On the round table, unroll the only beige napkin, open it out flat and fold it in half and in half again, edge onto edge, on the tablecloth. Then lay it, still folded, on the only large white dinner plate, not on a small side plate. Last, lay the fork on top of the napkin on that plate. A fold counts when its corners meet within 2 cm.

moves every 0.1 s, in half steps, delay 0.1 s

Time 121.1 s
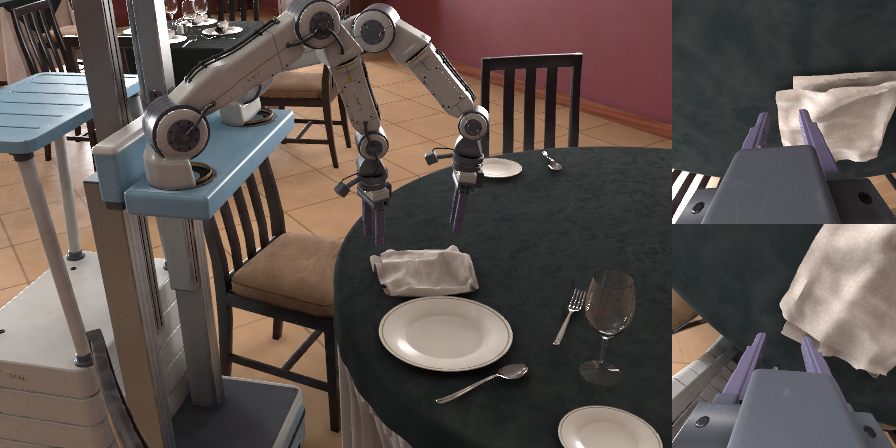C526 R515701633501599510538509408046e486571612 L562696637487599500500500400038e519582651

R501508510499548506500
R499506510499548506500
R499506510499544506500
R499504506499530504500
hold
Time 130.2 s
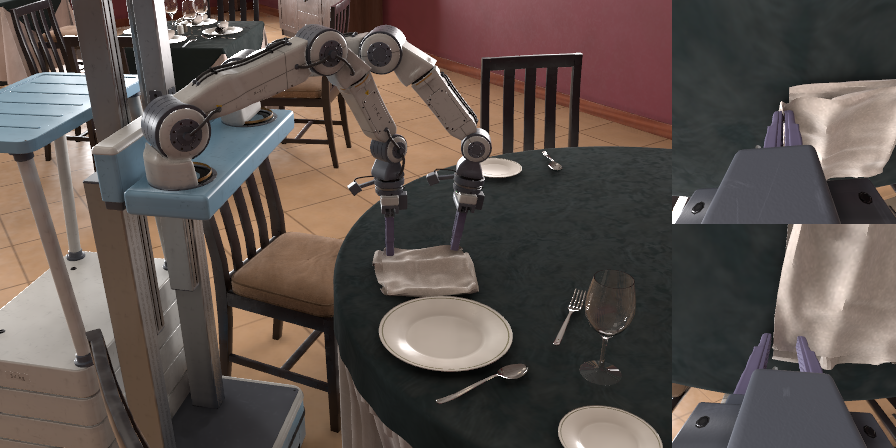C526 R524710638500600492500492400033e489586621 L561709635483598495500495400002e522594650

R502500514
R501500510
hold
hold
hold
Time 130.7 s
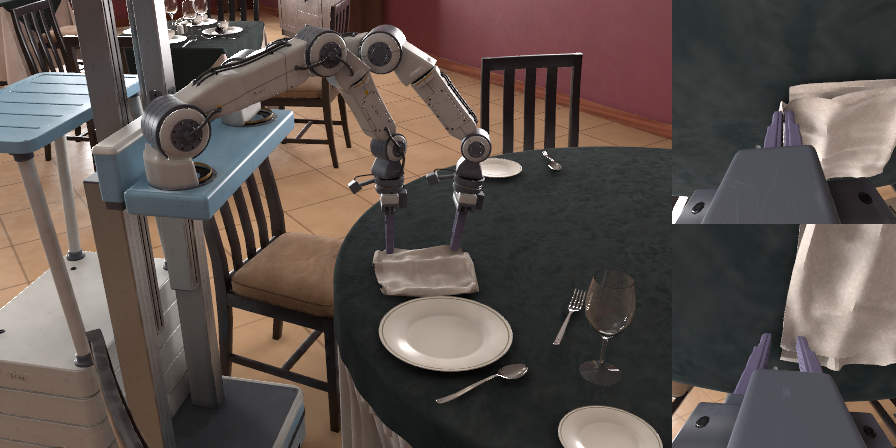C526 R524711640500600492500492400033e488587622 L561709635483598495500495400002e522594650

R500504500
R500510500
R500512500
R500510500
R500508500
R500510500498500500503
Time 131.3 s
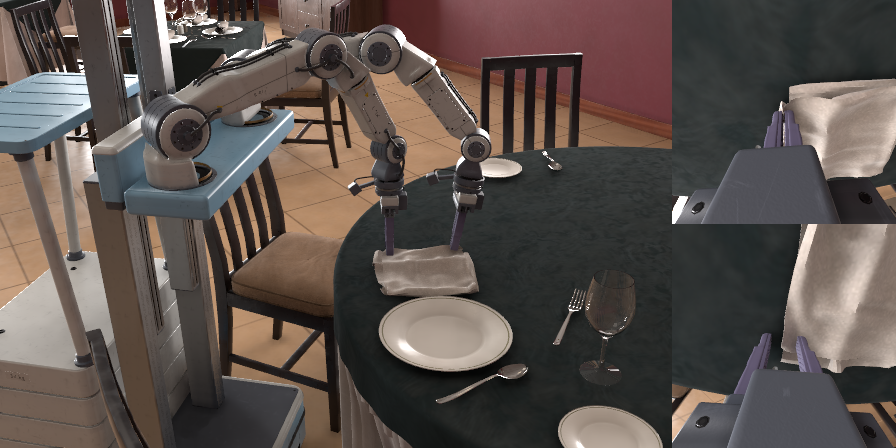C526 R524712640500600493500493400032e489588622 L561709635483598495500495400002e522594650

R500510500498500500503
hold
hold
R500510500
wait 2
R500512502498500500495
R500512500496500499488
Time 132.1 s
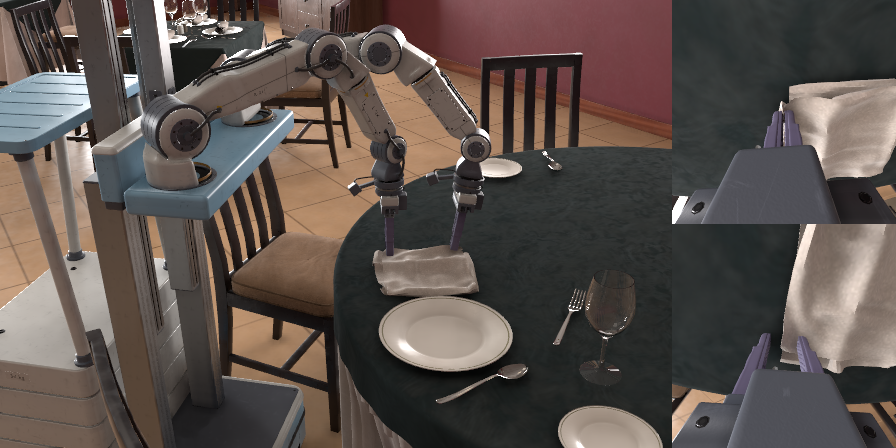C526 R524712640500600492500492400035e489588622 L561709635483598495500495400002e522594650

R499512496
R499512490496500499493
R498512486
R498510484498500500492
R499510480498500500492
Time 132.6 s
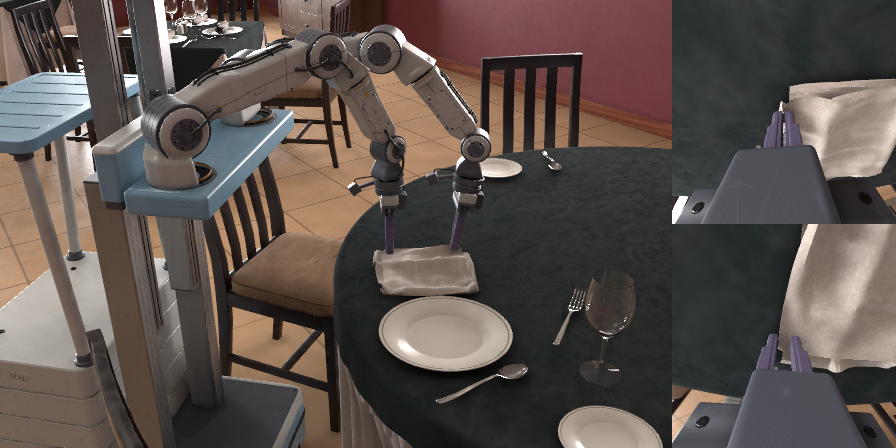C526 R524712640500600492500492400007e489588622 L561709635483598495500495400002e522594650

R498510484498500502497
R498510484
R496510485
R496510483
R496510485
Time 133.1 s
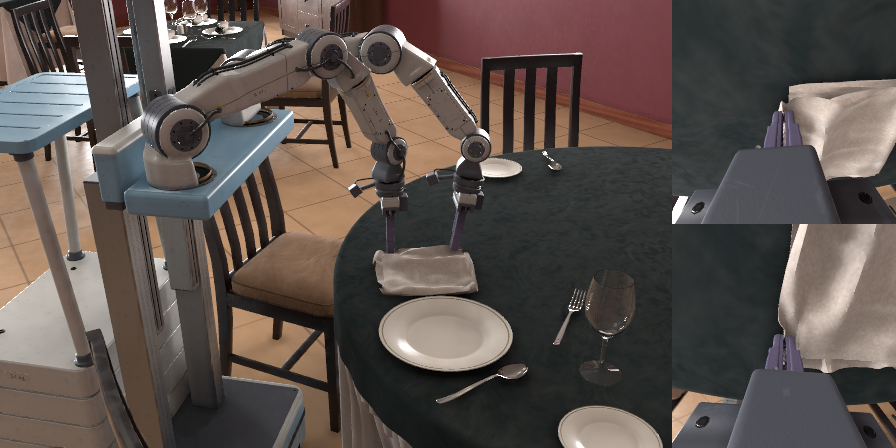C526 R525712637500600491500491400002e489588621 L561709635483598495500495400002e522594650

R496510487
R495506491
R495492491 L501494496
R497474492500500500500 L501486494
R498452488504500499500 L502470488
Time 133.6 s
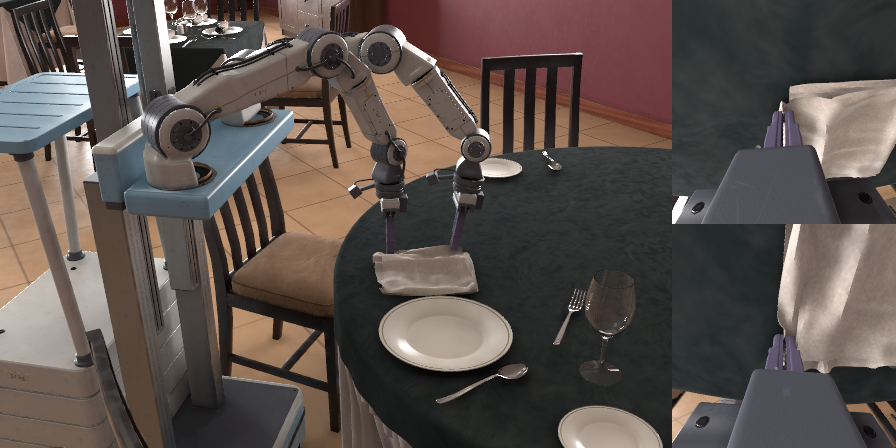C526 R524711636500600491500491400002e489586620 L561708635483598495500495400002e522593650

R500440486508500499500 L500458486
R500454486 L500466488
R499476492504500501500 L499480494
hold
hold
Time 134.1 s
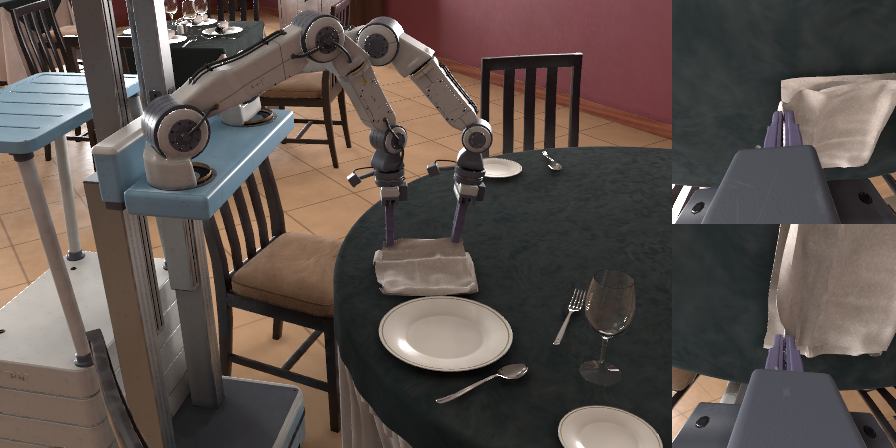C526 R524703633500600495500495400002e488578617 L561702633483598495500495400002e521589649

hold
R501514506 L501514504
R500528512 L501526508
R502540516502500502500 L500538512
R502540516502500502516 L500538512
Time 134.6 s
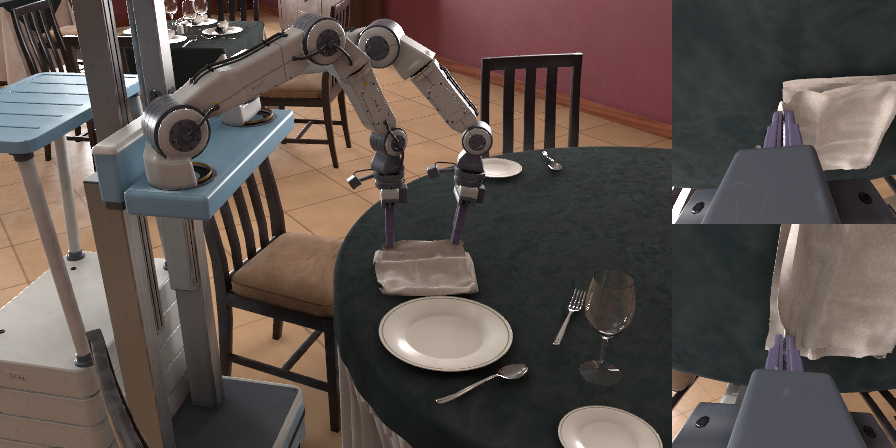C526 R524706635500600495500495400002e489582618 L561706634483598495500495400002e522592650

R501530508 L499526508
R500516502500500500521 L499514504
R501504494
R501502490
R502502488
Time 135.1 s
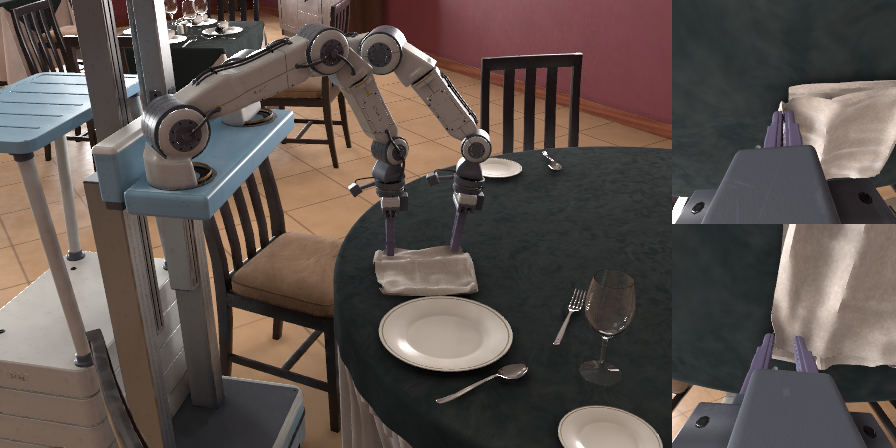C526 R524710635499600495500495400026e490585619 L561709635483598495500495400002e522594650

R499504490
R499508494
R499512496
R500514498
R500510500
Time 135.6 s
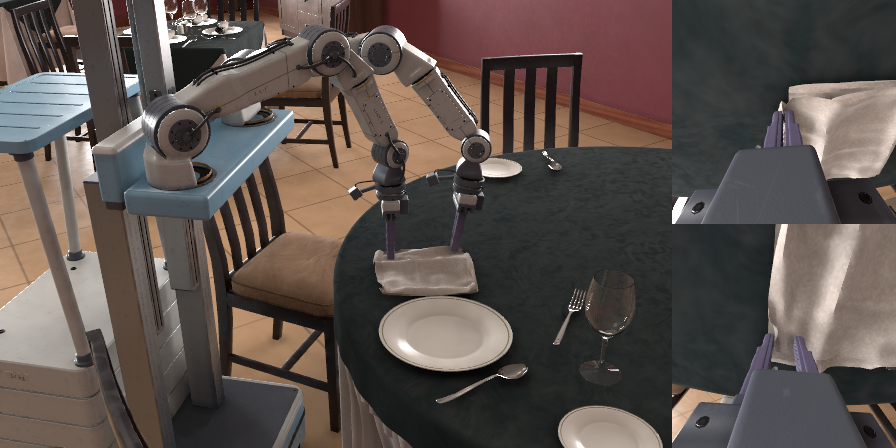C526 R524712634500600496500496400026e490586618 L561709635483598495500495400002e522594650

R500508500
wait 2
R500510500502500498495
R498510498502500498490
R499510496
R497510494502500500494
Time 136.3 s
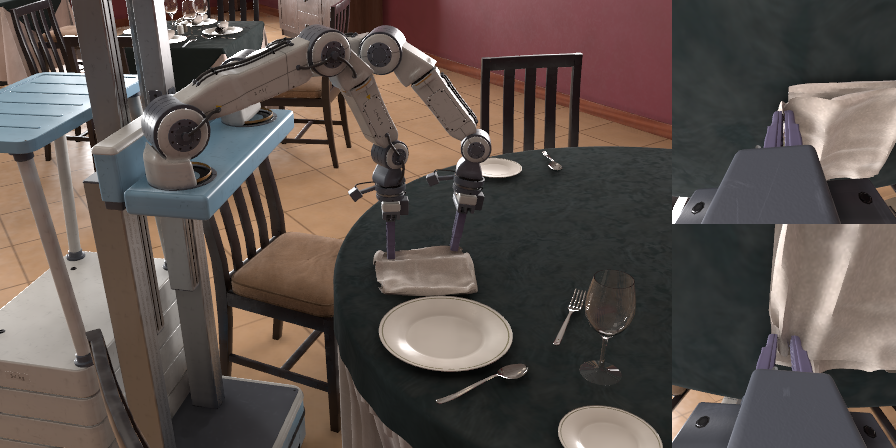C526 R525712634501600497500497400017e490586618 L561709635483598495500495400002e522594650

R497510492
R497510492500500502496
R497510490
R497510490500500502497
R496510487
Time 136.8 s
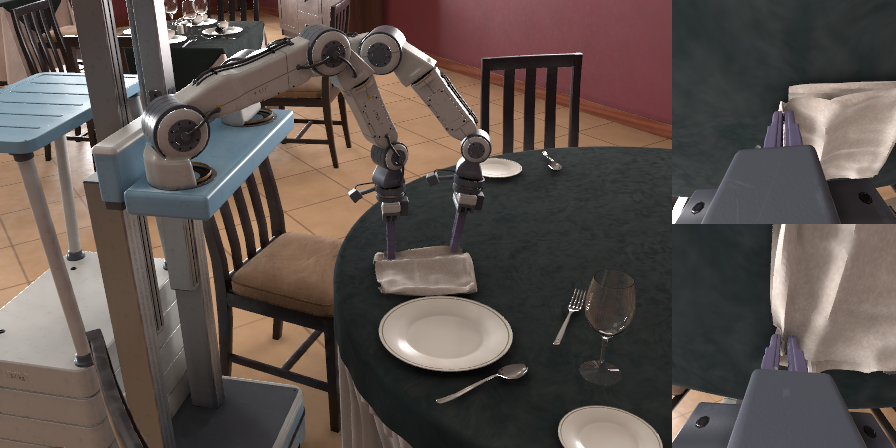C526 R525712633501600497500497400008e491585617 L561709635483598495500495400002e522594650

R496510487
R495510489
R495510489
hold
R497506494 L500498500
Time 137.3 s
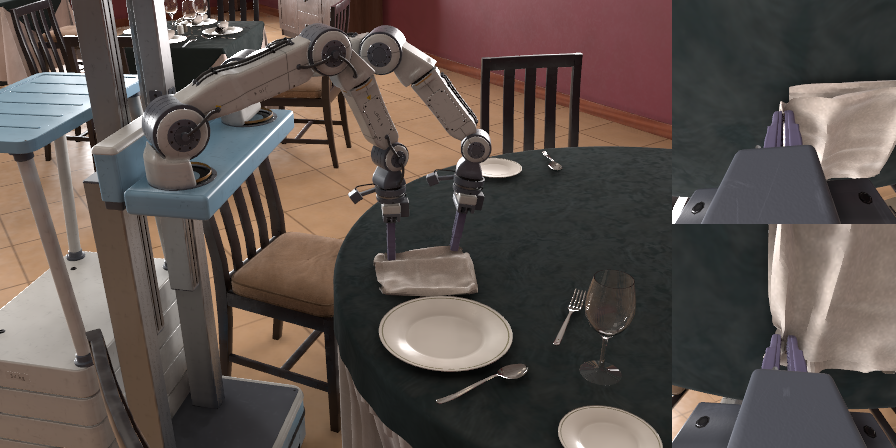C526 R525712631501600498500498400008e491585616 L561709635483598495500495400002e522594650

R497492494 L500492498
R497474492 L501484496
R498452488 L501468490
R498440486 L500456488
R498452488 L500464488
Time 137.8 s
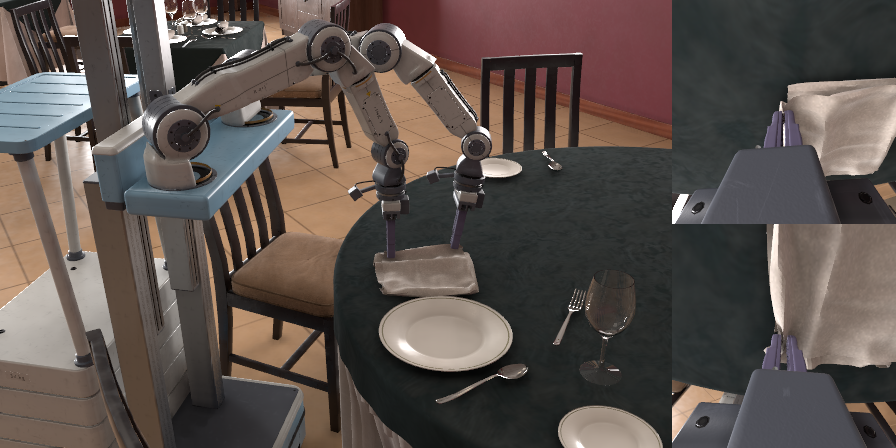C526 R524707630500600498500498400007e490579614 L561706634483598495500495400002e521591650

L501480494
hold
hold
hold
L500500500
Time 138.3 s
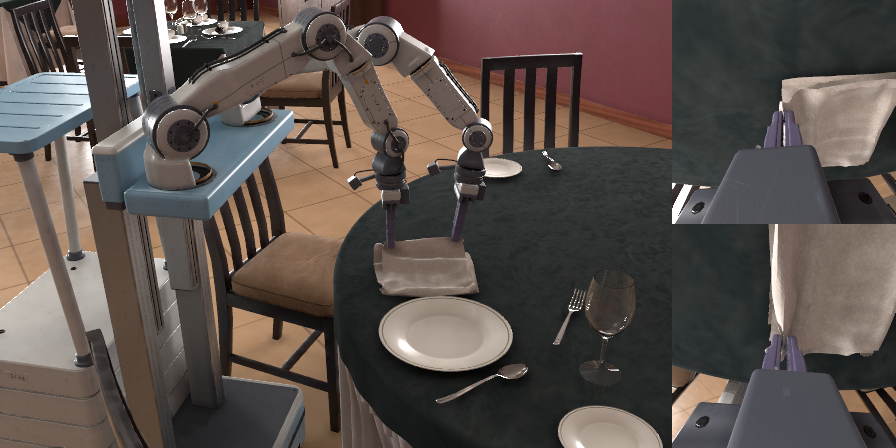C526 R524702629500600497500497400007e489576613 L561702633483598495500495400002e521589649

hold
R499490494 L501488494
R501462478501502496500 L502456474503500496500
R504432458501502492500 L505422452505500495500
R504414440504502488500 L505402434507500493500
R505412432504500488500 L506400428507498493500
R504414426502500488500 L505404420505498493500
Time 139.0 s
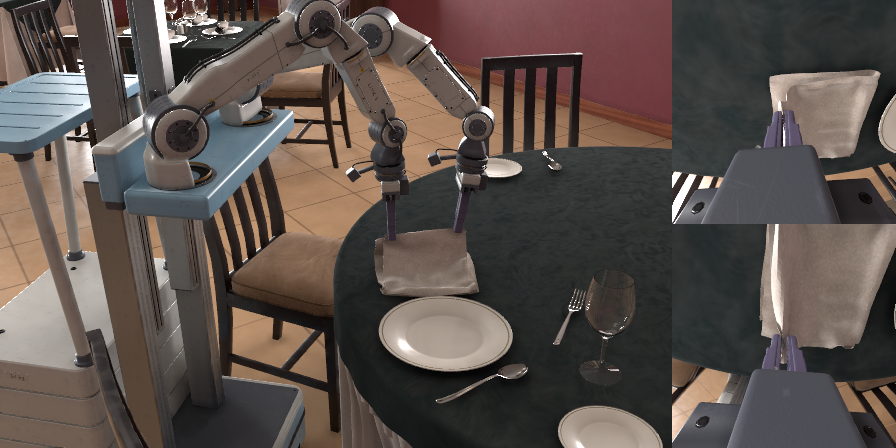C526 R525691621505600499499499400007e484564605 L562689625486599498500498400002e516580644

R505418422500500488500 L506406414503500490500
R506422416500500486500 L507412408501500490500
R506428412500500486500 L509420404500500488500
R507440408500500486500 L508436398500500488500
R507456406500500488500 L509452394500500488500
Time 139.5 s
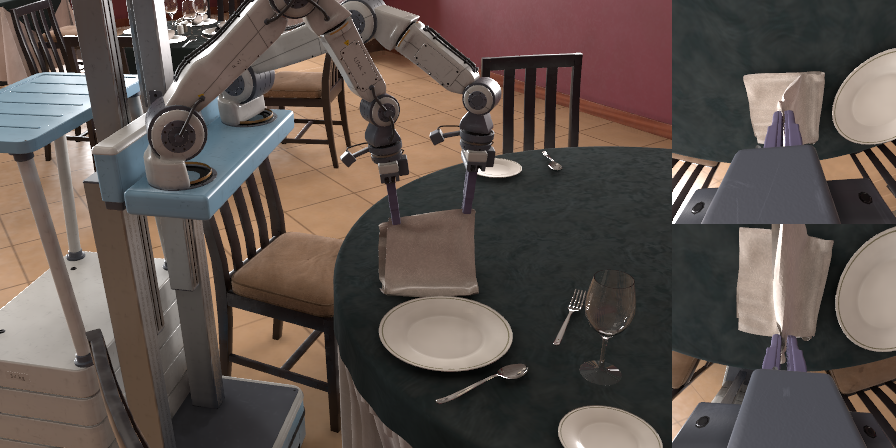C526 R526674604515599500499500400007e475550592 L564670606493600500500500400002e509574635

R507472406499500490500 L508470396
R507484418 L508484412499500494500
R505496452 L507496450
R503506494 L505506495
R503516539497500504500 L502516543500500502500
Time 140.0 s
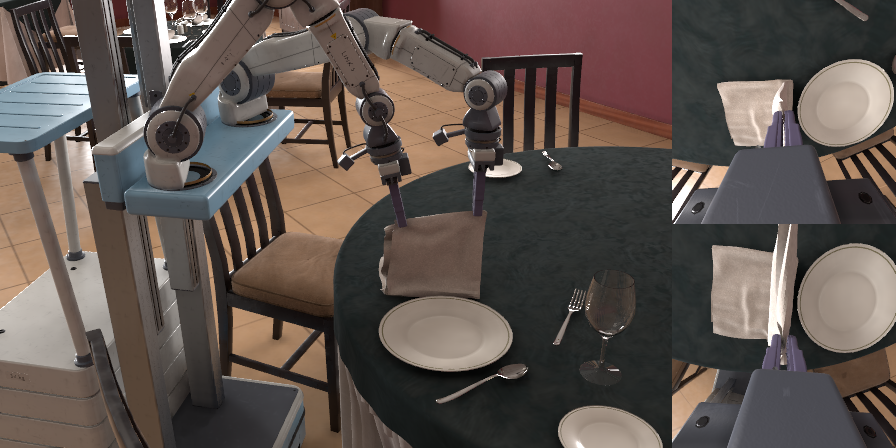C526 R528669588521598500499500400007e473547584 L565665588498600500500500400002e508581627

R503524567499500506500 L502524573499500506500
R501532581499500508500 L502534589501500508500
R501538581501500510500 L501542591501500508500
R499548579501500510500 L500552587501500508500
R498548568501500510500 L499550577
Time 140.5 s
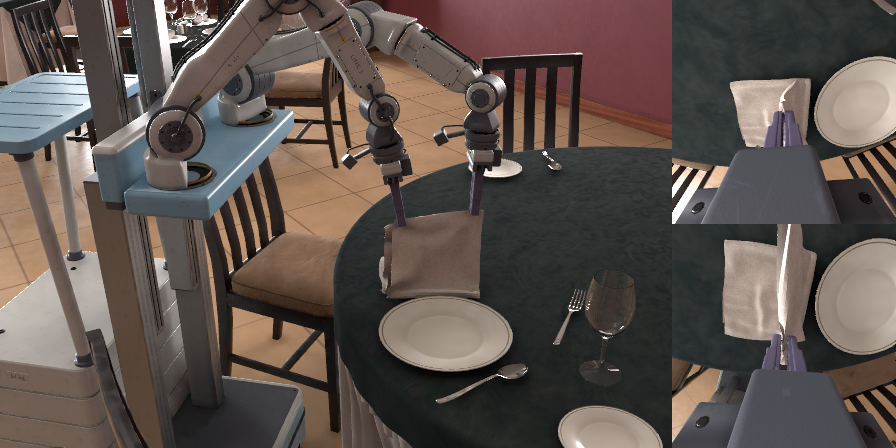C526 R528676603515599499499500400007e478553594 L566673605493600500500500400002e511577635

R498534544 L499536548499500504500
R499516520 L501516522
hold
hold
L500500500
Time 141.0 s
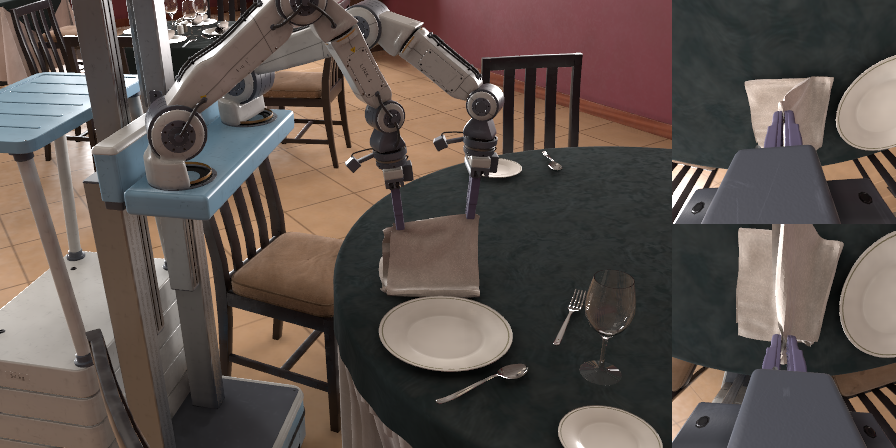C526 R528681609512599500500500400007e481557598 L566677611492600500500500400002e513578638

hold
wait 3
R499476465 L499476465500500498500
R500458431500500498500 L498456431501500496500
R500450399501500496500 L498446401501500492500
R499464389501500494500 L497456393501500490500
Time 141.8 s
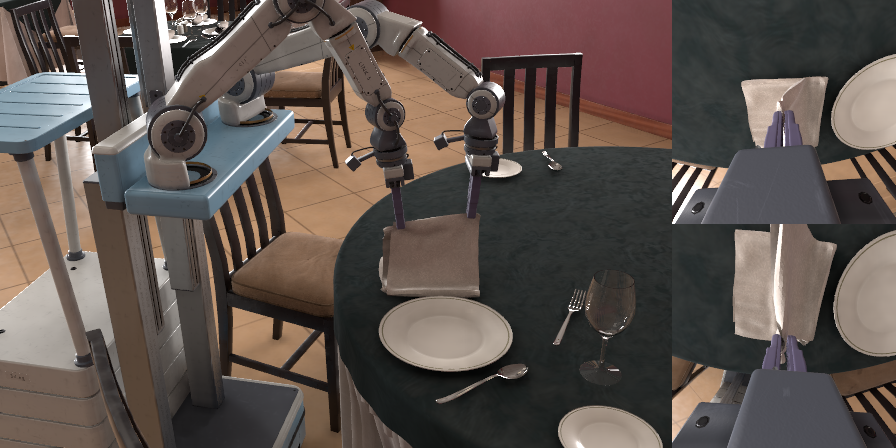C526 R528676602513599500500500400007e478552591 L566673604493600500500500400002e511578634

R501492389 L498478397499500490500
R503516395501500496500 L497494403499500492500
R503534422 L498510427499500494500
R502538454 L500516456
R503528506 L501516504500500500500
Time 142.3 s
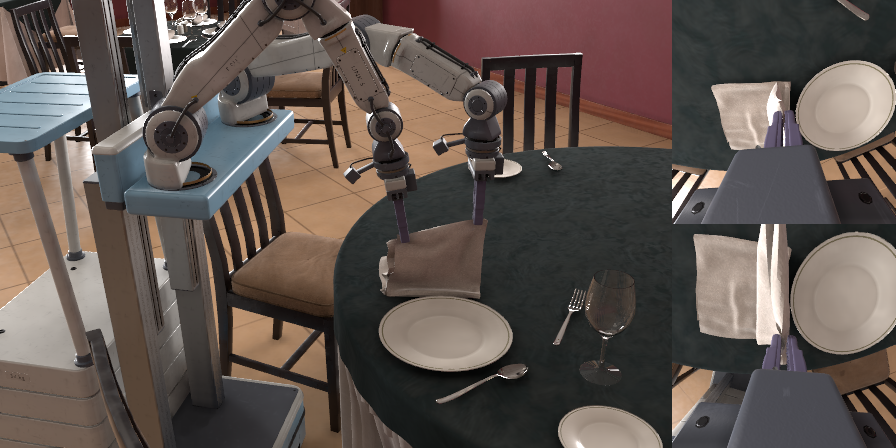C526 R529677581516599501500501400007e480553580 L565670584499600501500501400002e508586624

R502518555 L502514547499500504500
R502512589499500504500 L503518581499500508500
R497514605499500506500 L501524595499500510500
R497522607499500508500 L500536599501500510500
R495530604499500508500 L500546601501500508500
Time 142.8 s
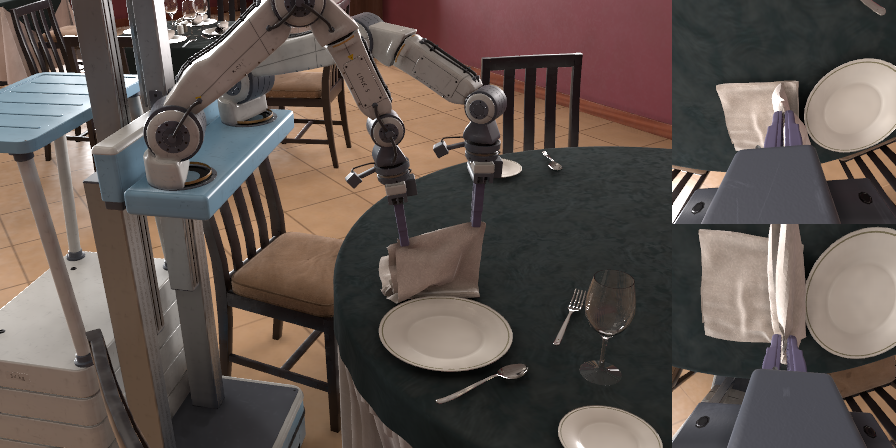C526 R529681594514599500500500400007e482556590 L566674596495600500500500400002e511581632

R497538596501500508500 L501554595501500508500
R498546587501500508500 L500564589501500508500
R499554577501502508500 L499570579501500508500
R499560566501500508500 L500574571501500508500
R500560555501500508500 L500574559501502508500
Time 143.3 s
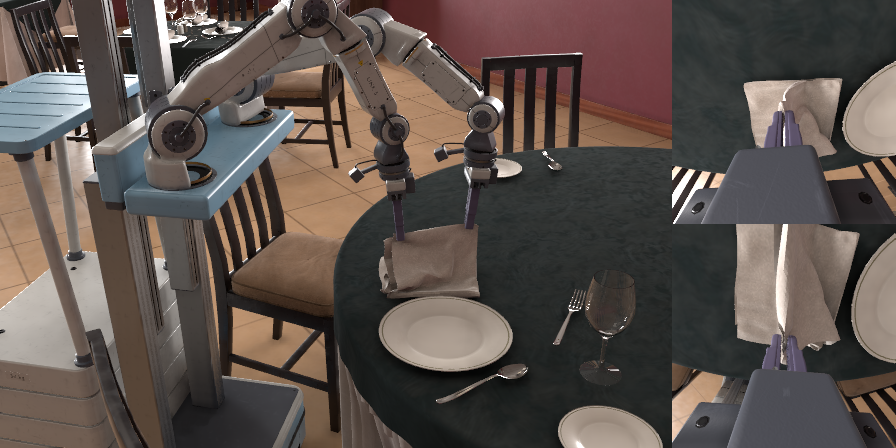C526 R529691614508600500499500400007e487566603 L565687616489599500500500400002e516585640

R500558544501500508500 L499572548501502508500
R501554536501500510500 L501568536501500506500
R500550528501500510500 L500564528501500506500
R500534516 L500544516
R499518508 L499522508500500502500
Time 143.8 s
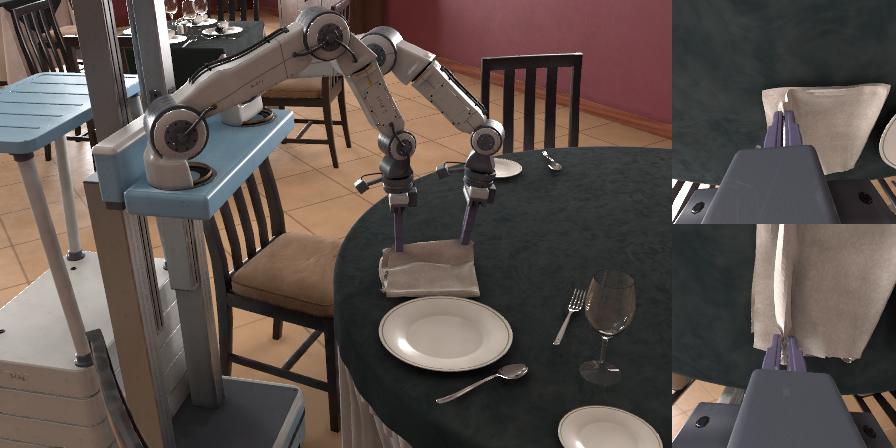C526 R529703623500600500499500400007e492578608 L565702625483599501500501400002e521596644

hold
hold
hold
hold
R500510502 L500510502
R499522506 L501520504
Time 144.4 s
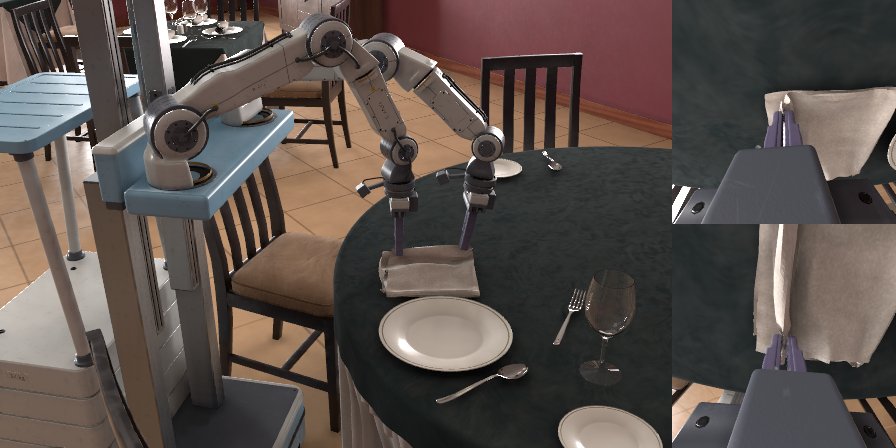C526 R529704623500600500499500400007e492579609 L565704626483598500500500400002e521597644

R499532508 L501530506
R499532510502500500520 L503530506498500500517
R498522512 L503522508
R500510514500500500533 L503510510498500500518
R500502516 L500504512500500500500
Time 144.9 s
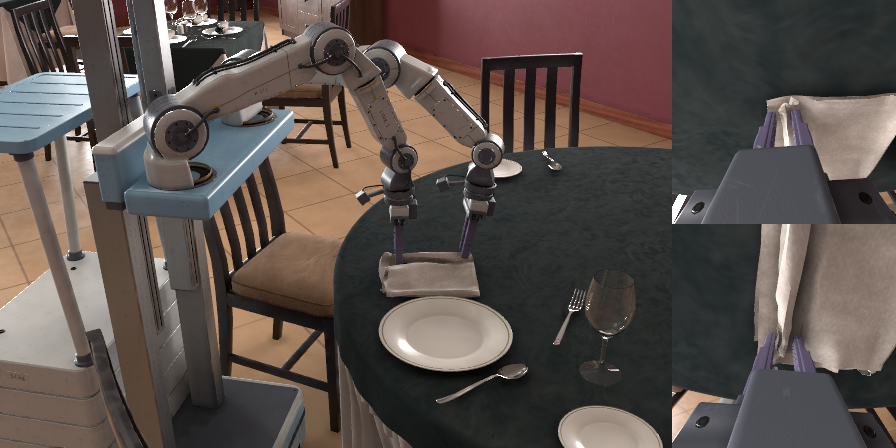C526 R528710626500600501499501400040e493584610 L566709627483598500500500400029e522601645

R500500516500498500504 L498502514500500500503
R499500518 L498502514
R499498518 L500498514
R500488516 L500488512
R500478514 L503478510
